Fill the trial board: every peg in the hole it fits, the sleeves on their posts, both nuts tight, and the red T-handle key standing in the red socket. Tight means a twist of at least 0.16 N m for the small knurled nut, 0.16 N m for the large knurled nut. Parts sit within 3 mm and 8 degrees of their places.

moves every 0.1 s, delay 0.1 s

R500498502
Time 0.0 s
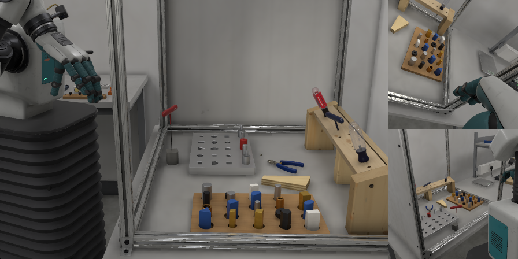C519 R431559494500600500592500461096t515488623i521606624m504606625r487607622l472604602e365569477

hold
Ri501500500r500489501l500498501
Ri502500500m501500500r500458494l502476507
Rm502500500r502436467l506446496
Rr503448447l507438468
Ri501500500r502477454l504461454
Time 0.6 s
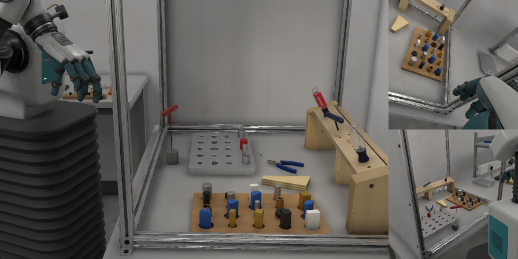C519 R432559494500600500592500461096t515488623i523605624m505606625r488551604l476564606e365569477

Rr501496475l502488462
Rr500500493
Rt500501500i500499500m500499500r500499497l501500495
R501503508504500501500t500512501i500485501m500488500r500500498l500500498
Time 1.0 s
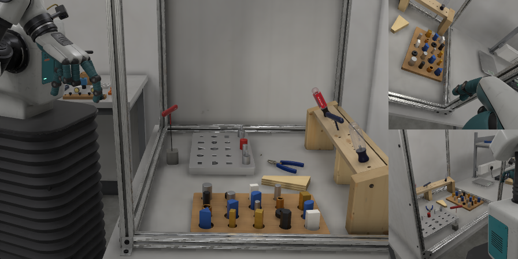C519 R432559494500600500592500461096t515488623i524605624m506606625r490540568l479539561e365569477

R503511518511501502500i500485501
R503517523517501503500t500514501i500487500m500488500l500500499
R501518522518502504500t500512500i500489500m500488500
R499517521517503505500t500513500i500488500m500488500
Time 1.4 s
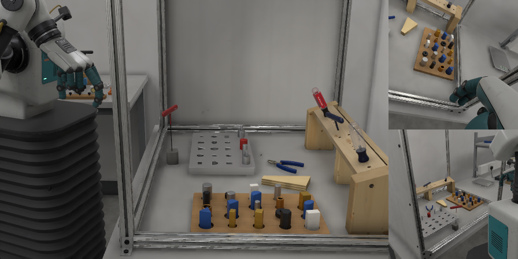C519 R433565501497598518591510461075t515502624i524589625m506593625r490540566l478539560e366574478

R498515521517503506500t500513500i500488500m500488500
R498514520517503506500t500512500i500489500m501488500
R497513519517503506500t500509500i500495500m501490500
R496512518517504507500t500502500i500496500m500495500
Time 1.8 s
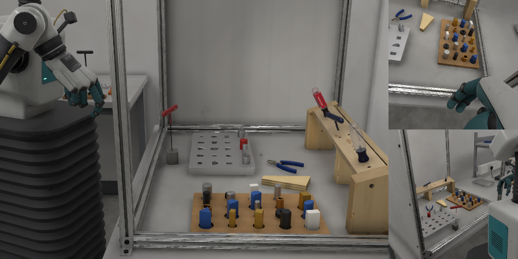C519 R432572510490590542588527461044t515517624i524575625m506578625r490540566l478539560e364579480

R496511517517504507500t500502500m500497500
R496510517517505508500t500502500i500497500
R496509516516505508500t501511498i500494499m500494498r500501498l501500498
R495507515515505508500t500504499i500498499m500497499r500501500l501500500
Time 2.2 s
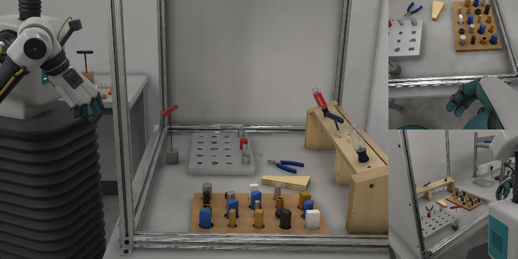C519 R430577518485576563582546465037t515520624i524572625m506573625r490540566l478539560e362584482

R495506514515505508500t500499500i500502500m500501500r500500501
R495505514515505508500m500503501r500500501l500500501
R495505513515505509500
R495505512515506510500
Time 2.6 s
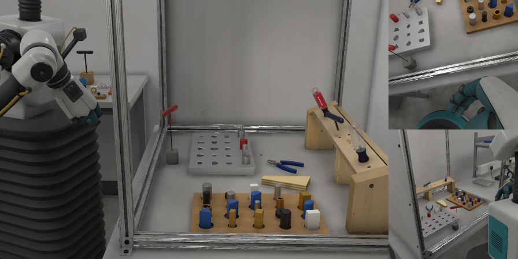C519 R428579524483558580573562471036t515522624i524572625m506572625r490540566l479539560e358588484

R496505512515506510500
R496503511514506510500
R496502510514505510500
R495502509514505510500
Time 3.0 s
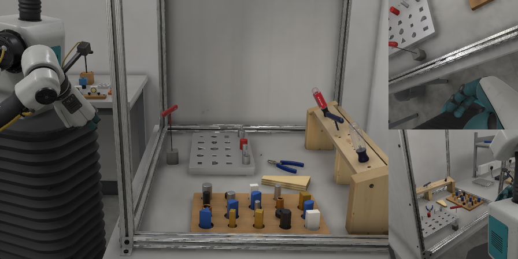C519 R426581529483537592561577480036t515521624i524572625m506573625r490540566l479539560e355591486

R496502509513506510500
R496501508513506511500
R497501507513506511500
R497501506513505511500
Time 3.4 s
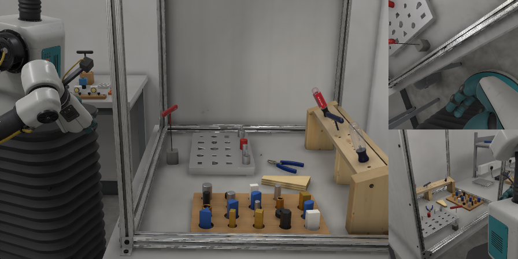C519 R424581532487515598547588493036t515521624i524572625m506573625r490540566l479539560e351594488

R496501505513505511500
R497501505513505512500
R497501504513506512500
R498501504513505512500
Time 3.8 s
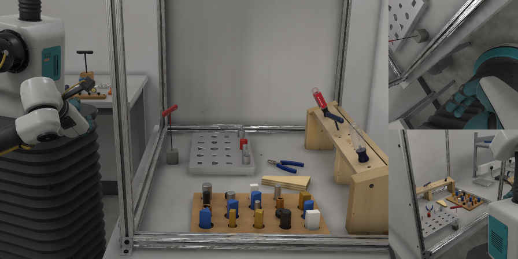C519 R424581534494494600531595507036t515521624i524572625m506573625r490540566l479539560e347596490

R498501503512505512500
R498501502512505512500
R498501501512505512500
R498501501512505512500
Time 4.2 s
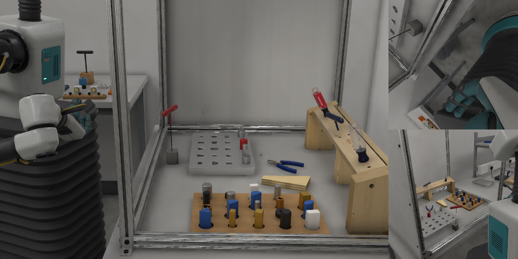C519 R423582534505476597516596523036t515521624i524572625m506573625r490540566l479539560e343598493

R498501501512505513500
R498502500512504513500
R499502499512504513500
R499502498512505512500
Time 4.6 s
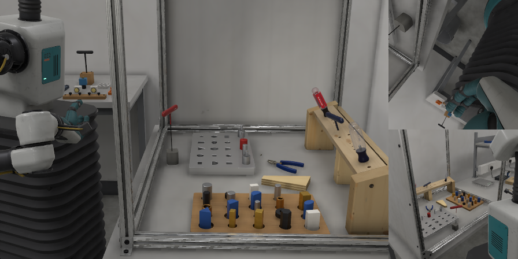C519 R423582533517461590500592540036t515521624i524572625m506573625r490540566l479539560e339600495

R499503498511505512500
R498503498511504513500
R498503498512503513500
R499503497512504513500
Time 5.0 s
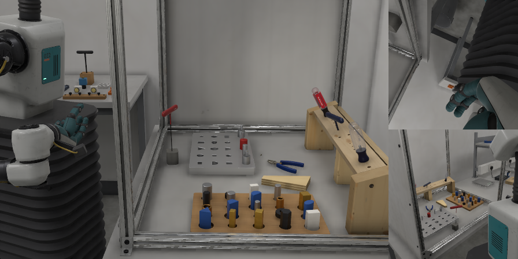C519 R423583532531450581487582555036t515521624i524572625m506573625r490540566l479539560e335601497

R499504496511504513500
R498505495511504513500
R498505495511503512500
R499506495511503512500
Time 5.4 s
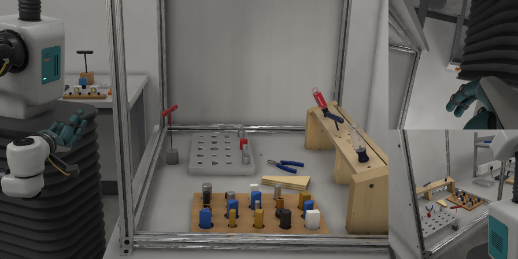C519 R423586529545445570476568569036t515521624i524572625m506573625r490540566l479539560e331601499

R499506496512503513500
R498506495512503513500
R498507495511503512500
R498508494511503512500
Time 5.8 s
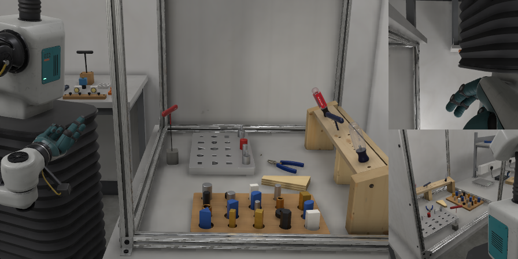C519 R423589526558443558469550581036t515521624i524572625m506573625r490540566l479539560e327602502

R497507494511503512500
R497507494511503512500
R497508494511503512500
R497509494512503512500
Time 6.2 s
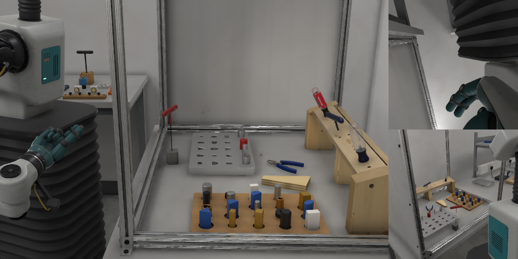C519 R422592522570446546465530589036t515521624i524572625m506573625r490540566l479539560e323601504

R497510494512502512500
R496510494511502512500
R496509494511503512500
R495510494511503511500
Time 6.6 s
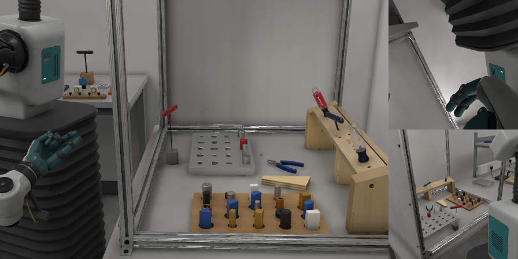C519 R421597519581452535465508593036t515521624i524572625m506573625r490540566l479539560e319601507

R495510493511502511500
R495511493511502511500
R495511494511502511500
R495511494511503510500
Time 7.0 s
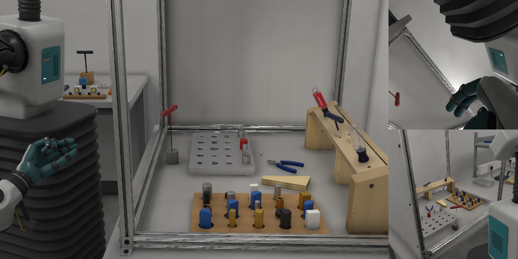C519 R419603515589461524469487594036t515521624i524572625m506573625r490540566l479539560e315600509

R494511494511503510500
R493512494511502510500
R493512494511502510500
R493511494511502510500
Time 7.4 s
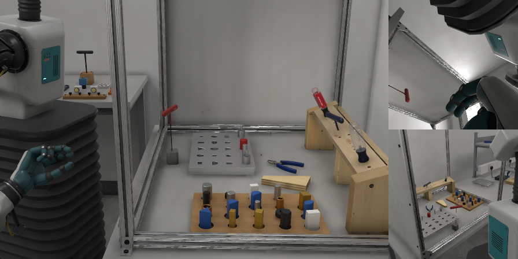C519 R417608512595472516475468591036t515521624i524572625m506573625r490540566l479539560e311599512

R493511494511502510500
R494508496508502507500
hold
hold
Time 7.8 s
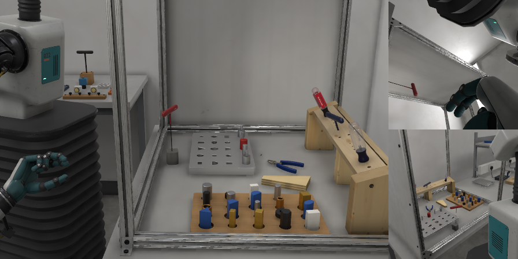C519 R414613509598481510482453587036t515521624i524572625m506573625r490540566l479539560e309598513

hold
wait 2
R501497501
hold
hold
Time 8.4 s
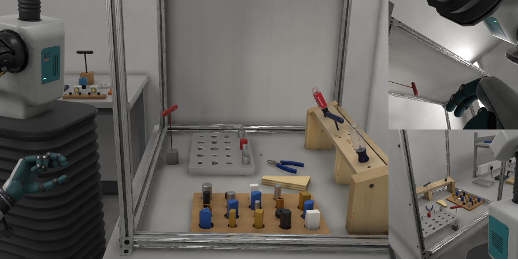C519 R414613509598481510482453587036t515521624i524572625m506573625r490540566l479539560e309598513

hold
R500497501
R500492501e500495500
R500486501e500491502
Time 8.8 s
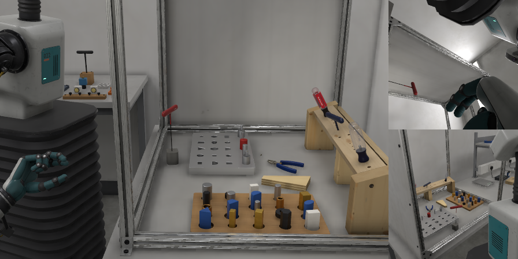C519 R414612509598481510482453587036t515521624i524572625m506573625r490540566l479539560e309597512

R500481501e501488504
R500478501e500485504
R500473501e499480501
R500472501e498479500
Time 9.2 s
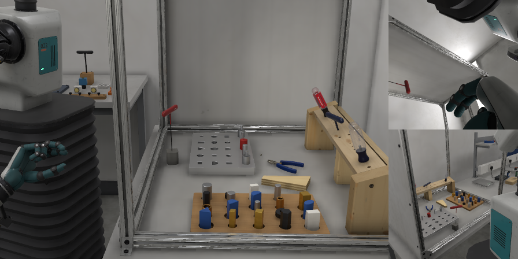C519 R414602509598481510482453587036t515521624i524572625m506573625r490540566l479539560e308590514

R501473501e499480501
R501476501e500483503
R501478501e501484504
R500478501e501483503
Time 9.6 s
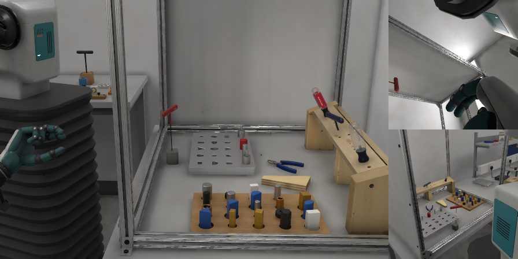C519 R414592509598481510482453587036t515521624i524572625m506573625r490540566l479539560e308582514

R500479501e501483504
R501479501e501483504
R501478500e501482502
R501478500e501482502
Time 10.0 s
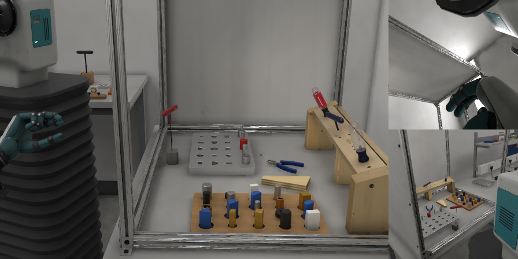C519 R414583509598481510482453587036t515521624i524572625m506573625r490540566l479539560e308574516

R501479501e501482503
R501479501e501482503
R501478501e501481501
R501479501e501481501
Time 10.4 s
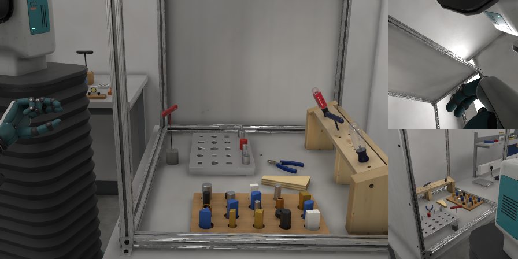C519 R414574509598481510482453587036t515521624i524572625m506573625r490540566l479539560e308566517

R501479501e501481501
R501480501e501482502
R501480501e501482502
R501481501e502482502
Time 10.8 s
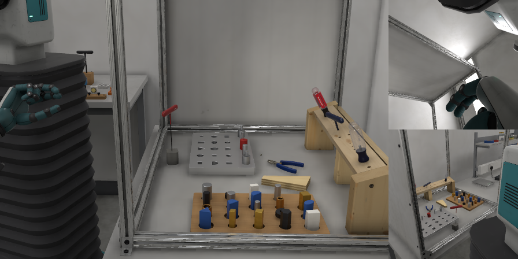C519 R414566509598481510482453587036t515521624i524572625m506573625r490540566l479539560e308559518

R501483501e503483503
R501488500e504488504
hold
hold
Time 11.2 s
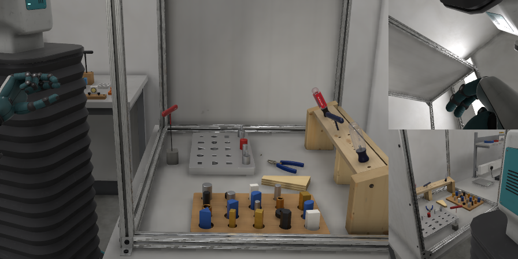C519 R414561509598481510482453587036t515521624i524572625m506573625r490540566l479539560e309554519

hold
hold
hold
hold
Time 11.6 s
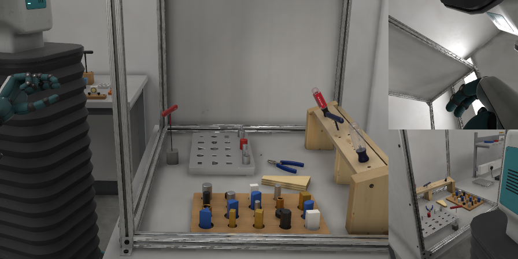C519 R414562509598481510482453587036t515521624i524572625m506573625r490540566l479539560e309554519

B501500505
B503499515
B505499527
B507498539
B510498550
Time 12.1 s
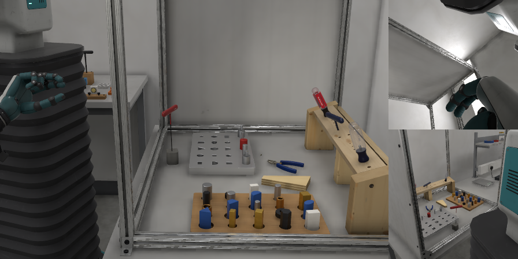C519 R420561511597481515477453585036t515521624i524572625m506573625r490540566l479539560e317554514

B511498559
B513498567
B514497573
B515497577
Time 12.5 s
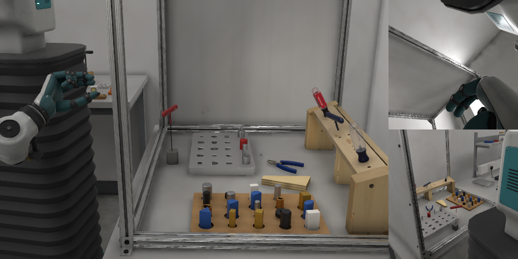C519 R441561520593481533462453580036t515521624i524572625m506573625r490540566l479539560e340554503

B515497578
B515497578
B514497575
R500498502 B513498571
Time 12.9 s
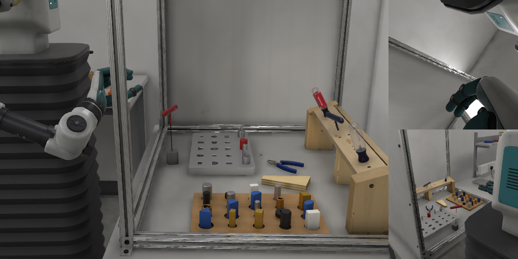C519 R463562536583481553445453569036t515521624i524572625m506573625r490540566l479539560e369554497

B512498565
B511498557
B509498547
B507498535
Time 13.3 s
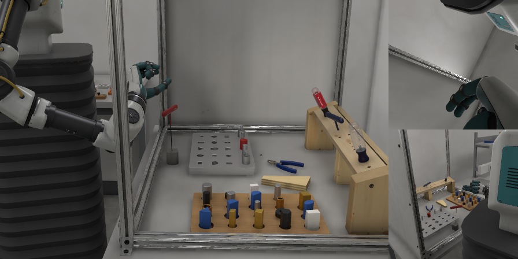C519 R478561553571481567433453558036t515521624i524572625m506573625r490540566l479539560e391554496

B504499524
B502500511
hold
hold
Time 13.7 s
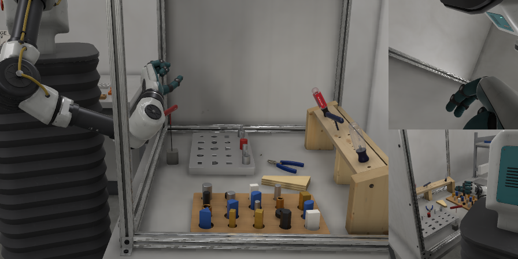C519 R483561559567481572430453554036t515521624i524572625m506573625r490540566l479539560e397554497

hold
hold
hold
hold
